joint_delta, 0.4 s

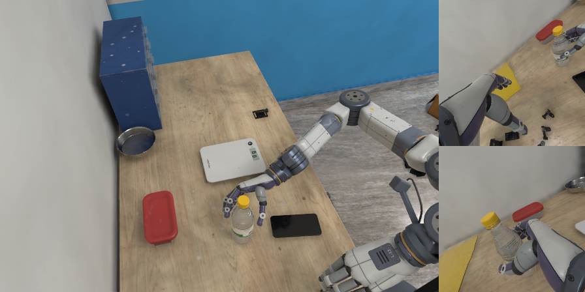R joints 54 78 -58 113 -130 22 -74, 606 -283 121, 44 78 -44, 88 -47 4, 79, tips 15 0 124, 20 94 126, 4 94 125, -12 94 122, -28 95 107. L joints 117 14 -79 106 -97 101 -89, 449 -44 255, 0 0 -100, -100 0 0, 96, tips 15 12 123, 21 -106 124, 4 -106 125, -13 -107 122, -28 -104 102. Torso joints 618. Base. Camera 731 98 890, -11 -65 -76, -98 22 -4

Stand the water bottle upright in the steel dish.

R473504503490499453534501t500499500i500500500m500500500l500500501
